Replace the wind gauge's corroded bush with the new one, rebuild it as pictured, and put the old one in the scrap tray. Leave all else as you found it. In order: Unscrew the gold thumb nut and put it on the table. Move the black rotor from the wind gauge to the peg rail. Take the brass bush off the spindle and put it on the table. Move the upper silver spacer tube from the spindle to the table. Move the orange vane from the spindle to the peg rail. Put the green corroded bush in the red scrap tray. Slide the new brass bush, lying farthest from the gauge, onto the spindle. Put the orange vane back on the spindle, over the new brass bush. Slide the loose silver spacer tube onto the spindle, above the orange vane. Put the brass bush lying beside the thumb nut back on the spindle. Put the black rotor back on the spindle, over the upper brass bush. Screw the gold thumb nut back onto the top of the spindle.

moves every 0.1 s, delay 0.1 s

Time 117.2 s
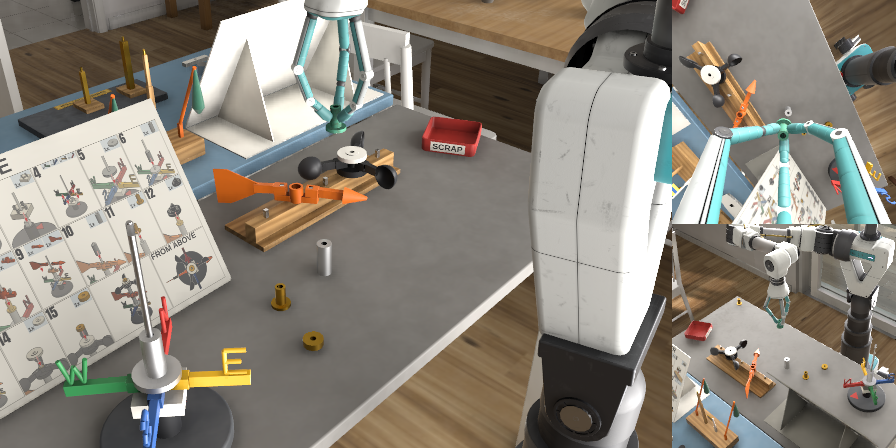C534 R500616496499600499478499402010t500487699i510506699m491506699e583555535

R546526575
R546527575
R546528575
R546528575
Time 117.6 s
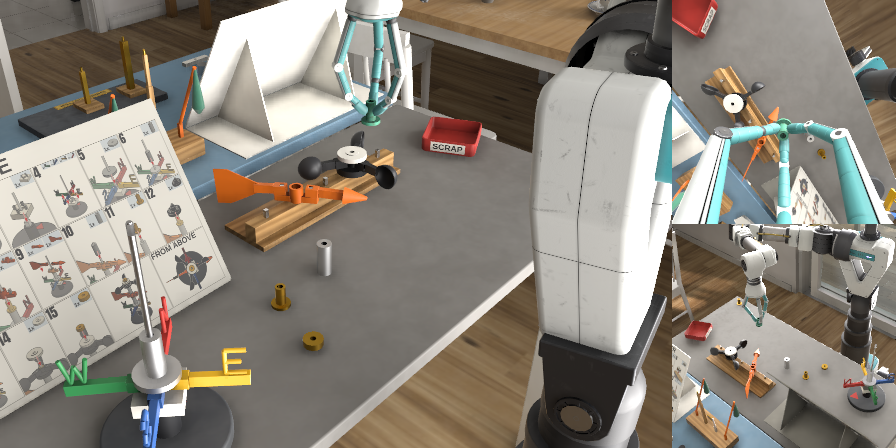C534 R514624519500600499478499402010t500487699i509506698m491506699e604564535

R546528575
R546528574
R546529574
R546530574
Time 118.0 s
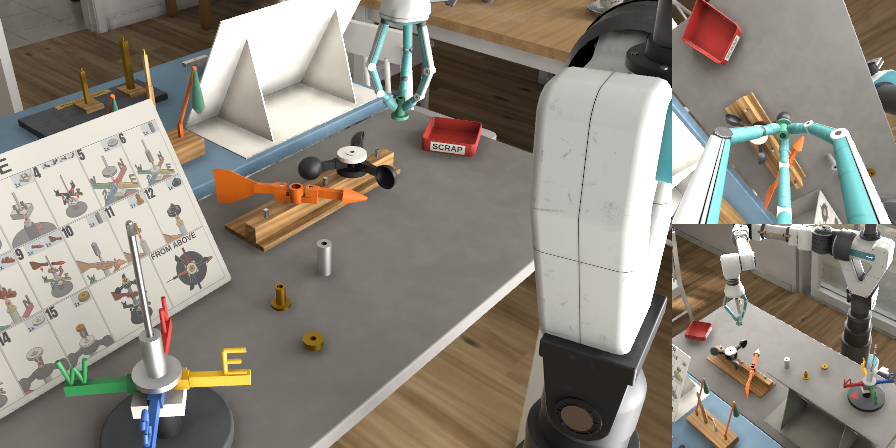C534 R527634543500600499478499402010t500487699i509506698m491506699e618568531

R546531573
R546532573
R546533573i485491493m515489492
R545534572
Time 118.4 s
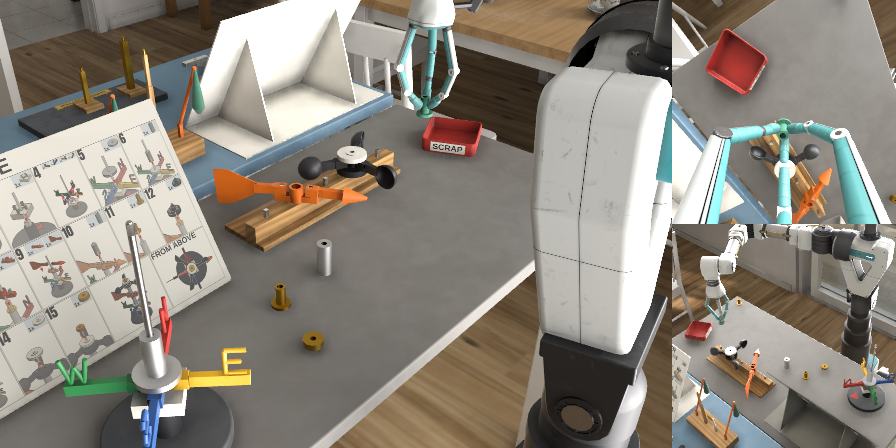C534 R540643566500600499478499402010t500487699i509505698m491506699e625570528

R543535569e493502504
R539535563e487502506
R532531551
R524526537
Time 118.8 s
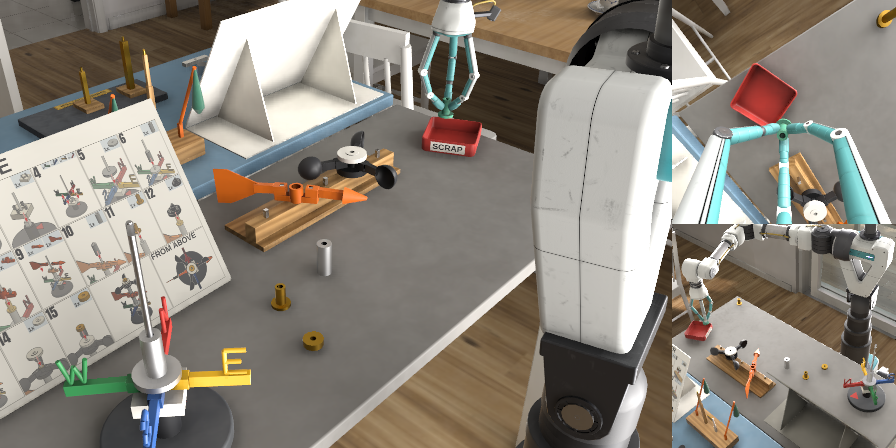C534 R553655588500600498478498402010t500487699i509505698m491505698e624571529

R514520522
R507515511
R503509504
R501504500
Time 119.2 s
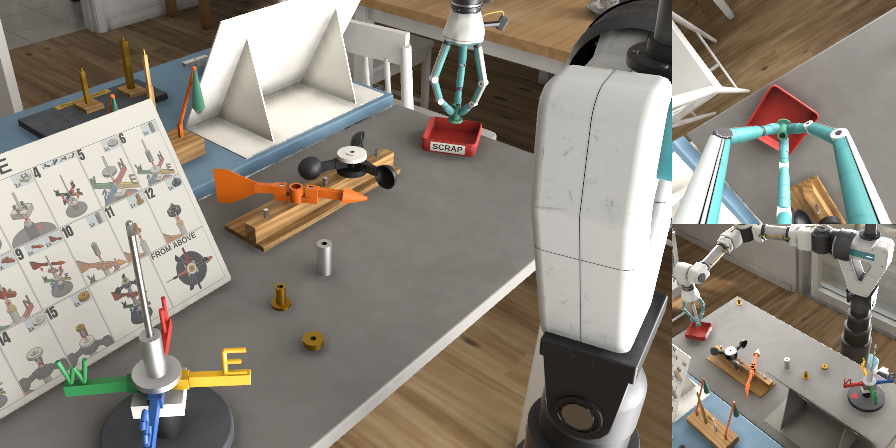C534 R559663598500600499478499402010t500487699i509505698m491505698e621572530

Ri486492494m514489493
hold
hold
hold
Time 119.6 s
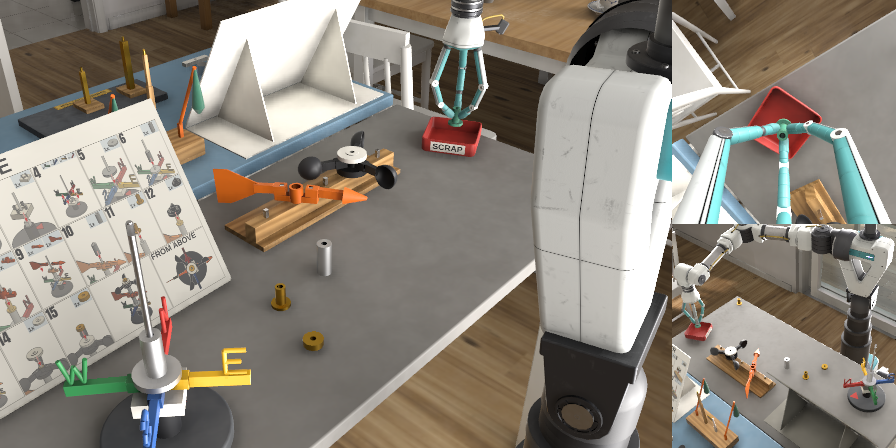C534 R559664598500600500478500402010t500487699i509505698m490505698e620572530

hold
hold
R500497498
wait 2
R499507498
R498515498
R498523498
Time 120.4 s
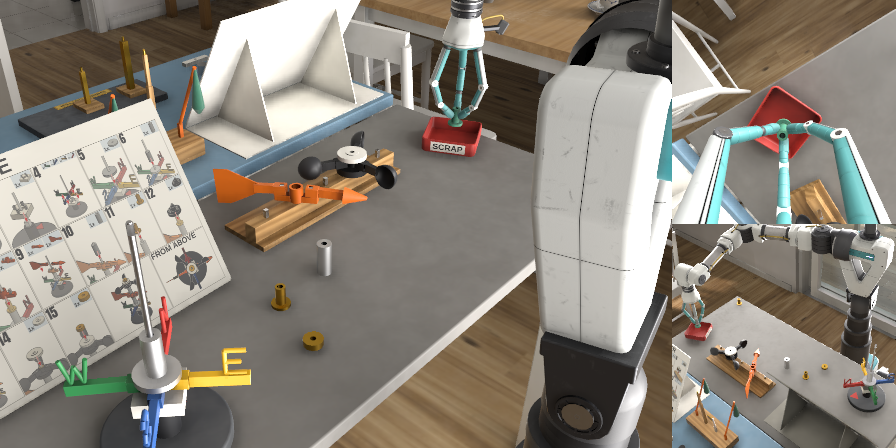C534 R559665598500600500478500402010t500487699i509505698m490505698e620573530

R498524498
R499519498
R500514498
hold
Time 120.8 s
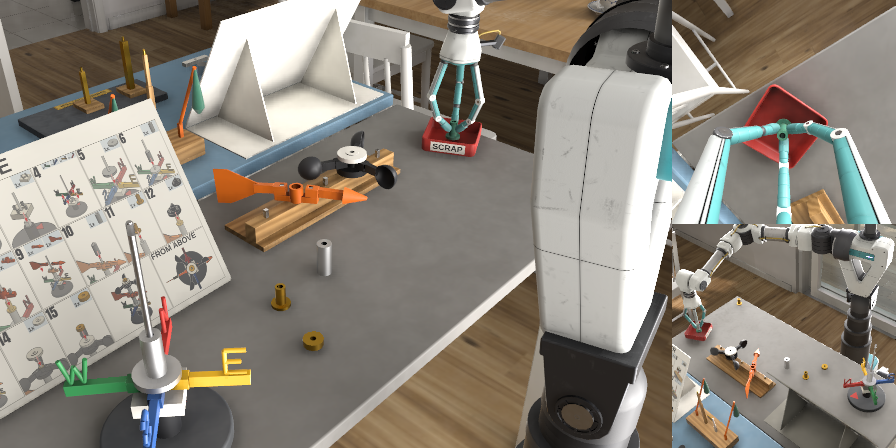C534 R558672598500600499478499402010t500487699i509505698m490505698e618574531

hold
hold
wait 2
R500499498t500506498i493496497m507494497
Rt500500501i500500501m500500501
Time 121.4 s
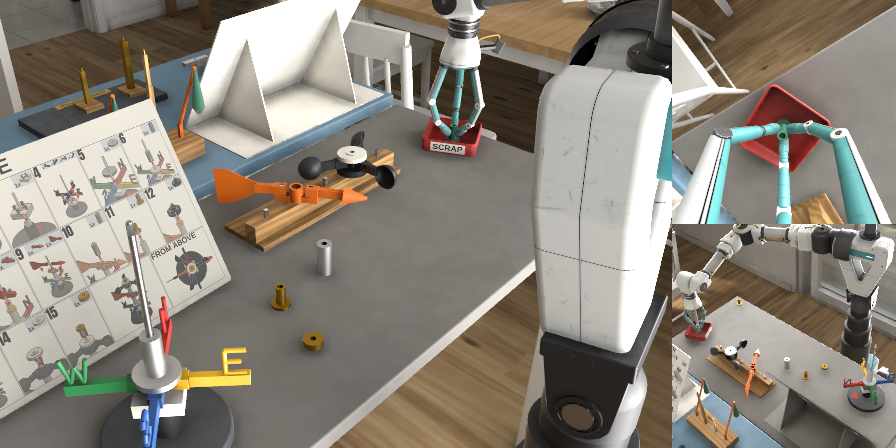C534 R558674598500600500478500402010t500487699i509505698m490505698e618574531

Rt500499500i501500500m499500500
Rt500499500i501501500m499501500
Rt500498499i501501499m499501499
Rt500497499i502501499m498501499
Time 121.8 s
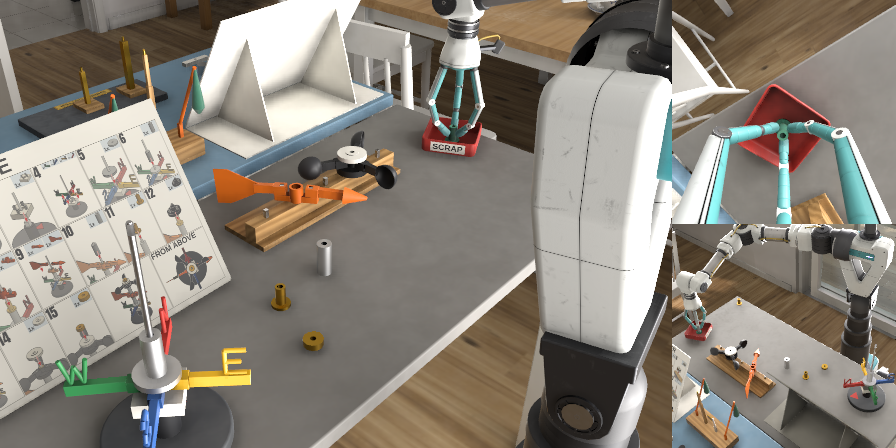C534 R558674598500600500478500402015t500485699i511506699m488506699e618574531

Rt500493500i507504500m494504500
Rt500495501i507504501m493504501
hold
Rt500499500
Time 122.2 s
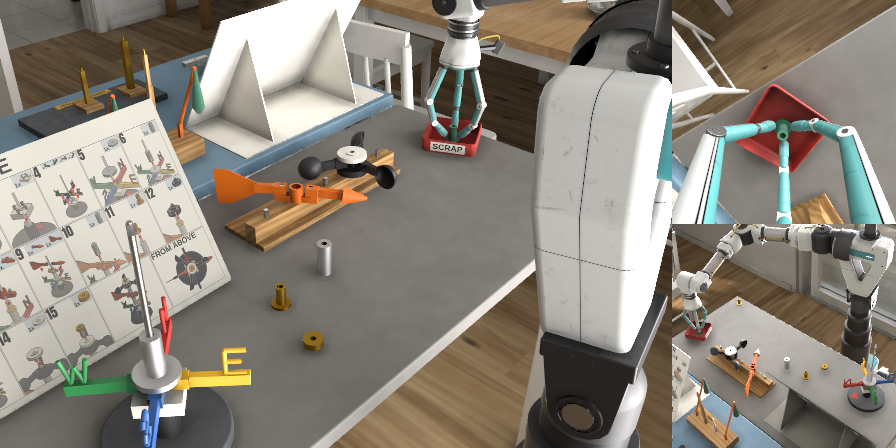C534 R558674598500600500478500402027t500479699i517509699m483510699e618574531

Ri501501501
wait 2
R501486499
R503475497
R512467490
R524467478t500499500i501501500m499501500
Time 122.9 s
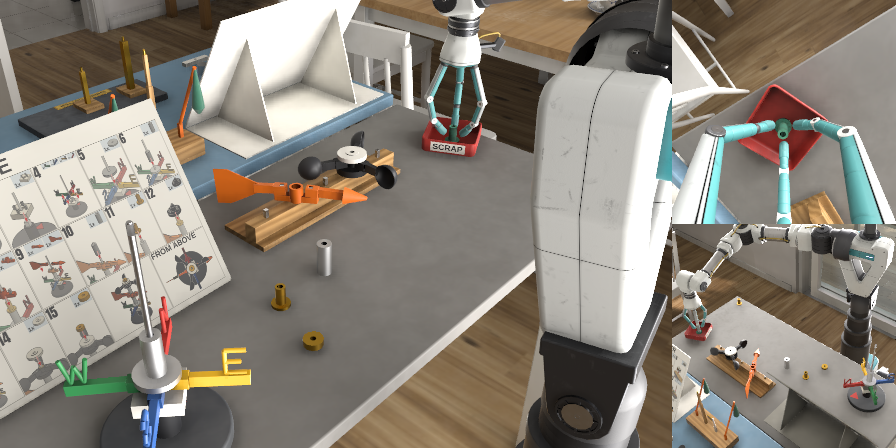C534 R559672598500600500478500402031t500478699i519511700m481511699e619574531

R541472464
R556478451t500499500i502501500m498501500e565494465
R566484443t500499500e573497455
R571489438e573499446
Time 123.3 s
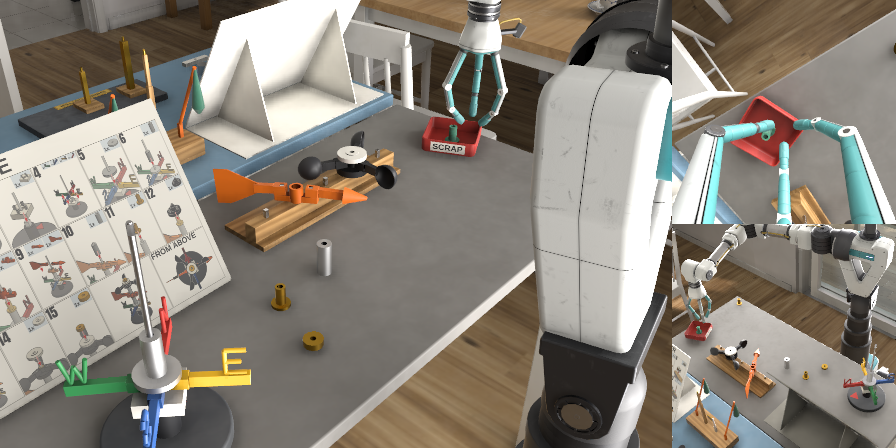C534 R568663590500600500478500402034t500477699i520512700m480512699e633572524

R572494436e569498441
R572498435e564498436
R571502435e558496433
R569504438e552496430
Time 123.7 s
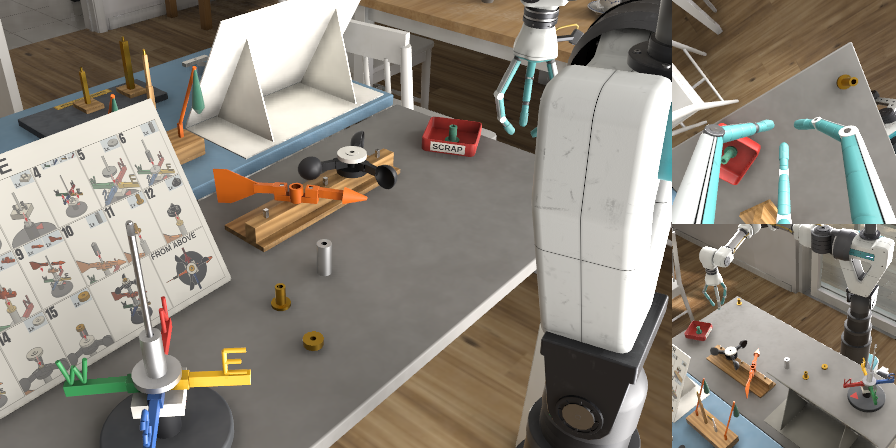C534 R591660572500600501478501402035t500476699i521512700m479512699e656571507

R561505445e541495437
R550507455e531495447
R535508469e518497466
R521510480
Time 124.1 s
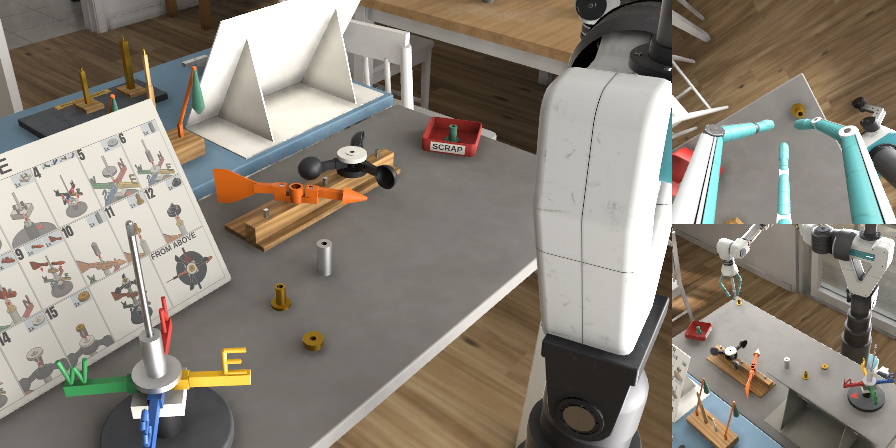C534 R609662557499600500478500402035t500476699i521512700m479512699e671569486

R511510489
R504508495
R502505498
hold
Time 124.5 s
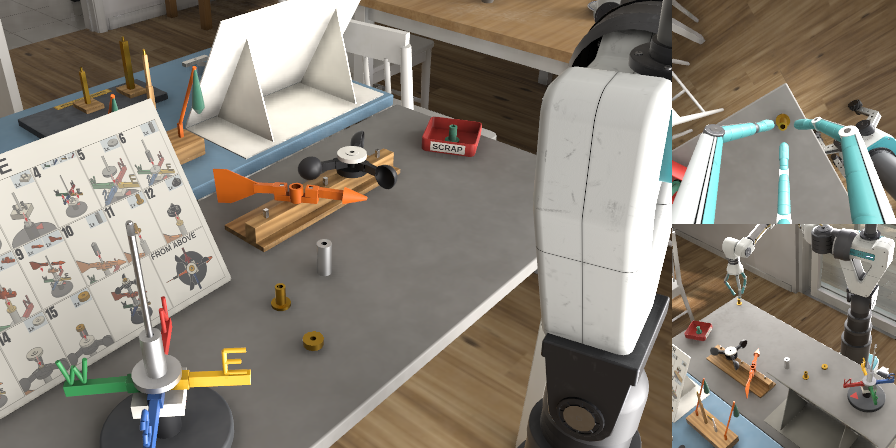C534 R616665550500600500478500402035t500476699i521512700m479512699e673569481

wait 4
R499499499
R499499500
hold
R499499500
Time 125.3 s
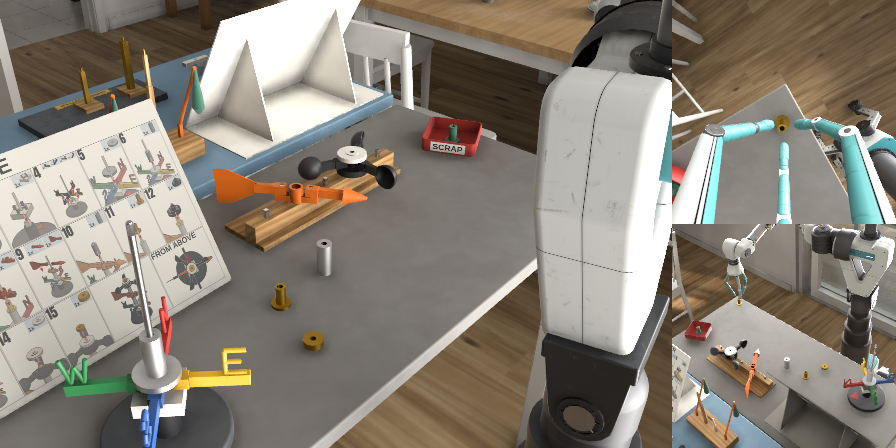C534 R616666550500600500478500402035t500476699i521512700m479512699e673569481

hold
hold
R498510499
R496520500
R496525500e494506512
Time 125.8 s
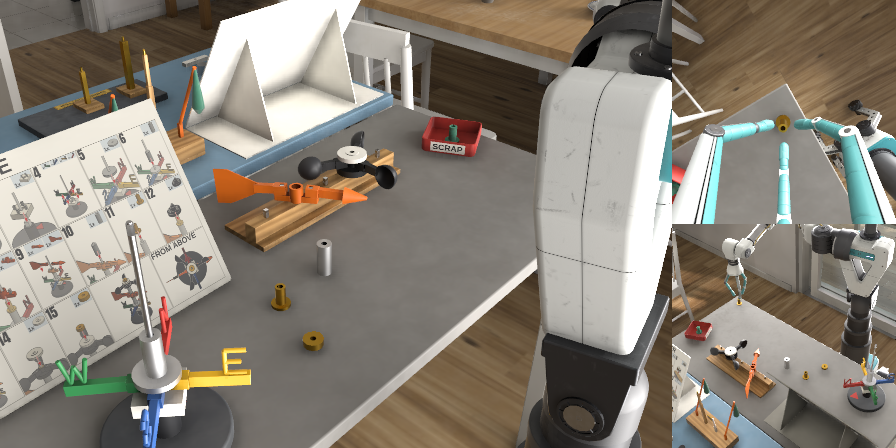C534 R616666551500600500478500402035t500476699i521512700m479512699e673569482

R497522500
R498514499
R500507499
hold
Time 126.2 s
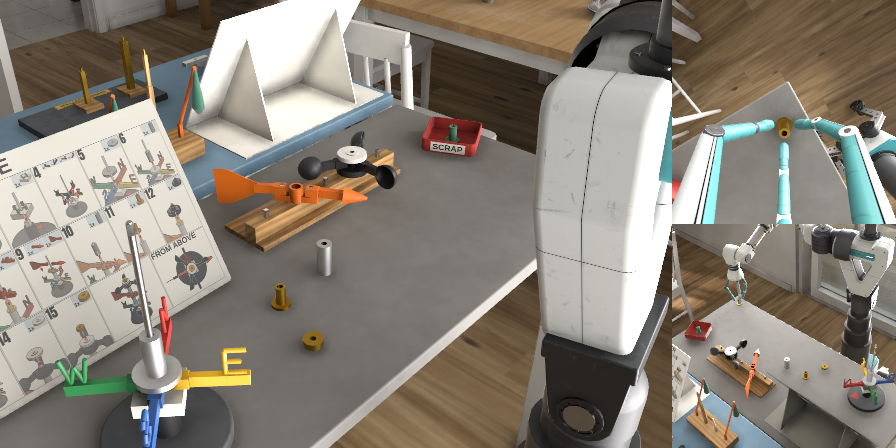C534 R615674551500600500478500402035t500476699i521512700m479512699e672570484

Rt500502500i497498500m502499500
Rt500508500i492495500m507496500
Rt500512500i489493500m510494500
Rt500501500i497499499m502499500
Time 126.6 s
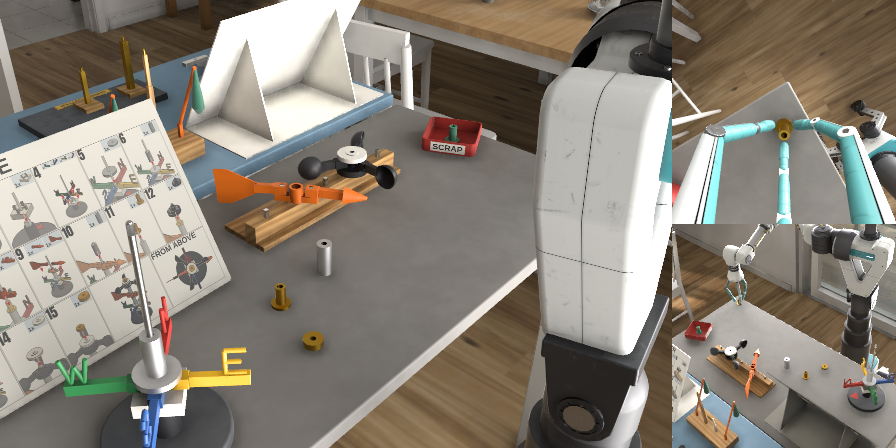C534 R615675551500600500478500402032t500477699i519511700m480511699e672570484

Rt500505498i492496497m507496497
Rt500510497i486492495m513493496
Rt500515496i482489494m518490494
Rt500513496i484490494m516491494
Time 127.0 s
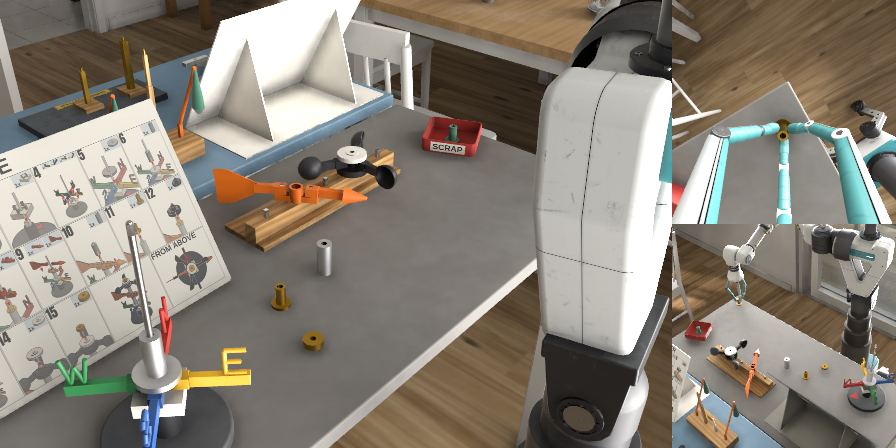C534 R615675551500600500478500402011t500486698i509506698m489506698e672570484

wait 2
R499486499
R499474499
R499468499e503498494
R500470499
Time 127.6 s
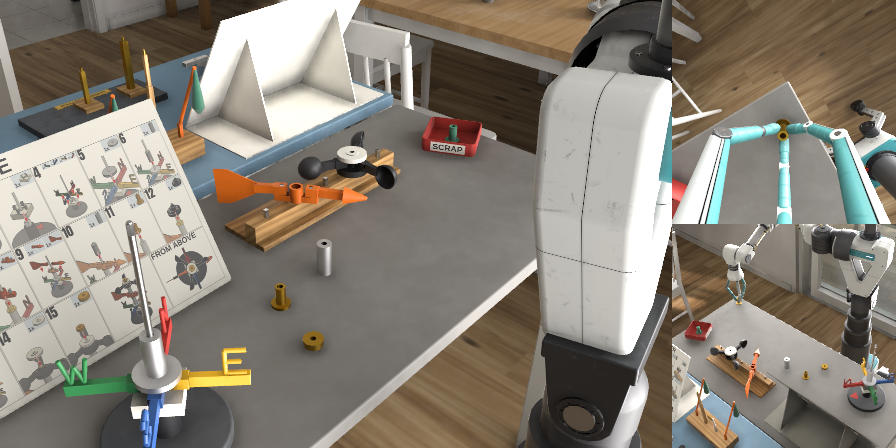C534 R615674551500600500478500402010t500487699i509506699m490506698e672569484

R500480499
hold
hold
hold
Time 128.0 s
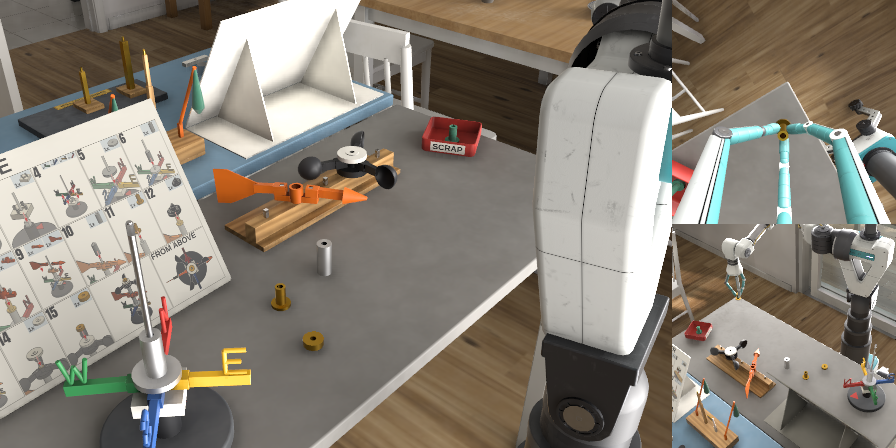C534 R615665551500600500478500402010t500487699i509506699m490506698e673569482

hold
R490489498i485490493m514490494
R477480497
R456470494e490501520
